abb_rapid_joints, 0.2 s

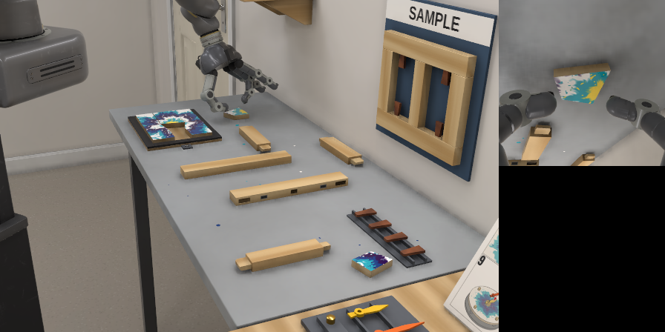R joints -11 78 -8 49 -36 68 23, 776 -8 853, 0 -39 -92, 93 -35 14, 49, tips 0 -38 159, 30 124 157, 0 35 161, -30 125 157. Torso joints 888. Base. Camera -577 -792 1355, 80 44 -40, 48 -88 0
MoveAbsJ [-11.3,78.4,-8.0,49.1,-35.9,68.0,23.0], vmax, fine, tool0;
g_MoveTo 49.4;
Set_thumb [0.0,-37.6,158.8];
Set_index [30.3,124.4,157.1];
Set_middle [0.0,35.1,160.6];
Set_ring [-30.3,124.7,156.9];
Set_torso [888.3];
Set_base [0.0,0.0,0.0];

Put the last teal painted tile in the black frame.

MoveAbsJ [-11.0,79.7,-8.1,48.1,-35.8,67.3,23.2], vmax, fine, tool0;
Set_thumb [0.0,-37.7,158.4];
Set_middle [0.0,35.1,160.5];
Set_ring [-30.3,124.6,157.0];
